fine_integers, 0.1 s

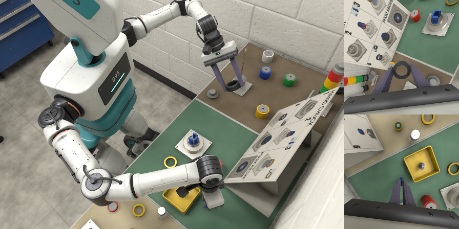R 588 -247 50, 0 0 -100, -63 77 0, 9. L 546 196 152, 52 -24 -82, -85 -26 -46, 58. Camera 661 -535 970, -29 51 -81, 92 39 -8
58840,-24713,4975,10543,-29591,21,856,54573,19597,15156,-22195,18083,-8705,5840

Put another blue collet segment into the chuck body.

58843,-24718,7575,10538,-29588,8,617,54567,19599,15187,-22193,18081,-8711,4865
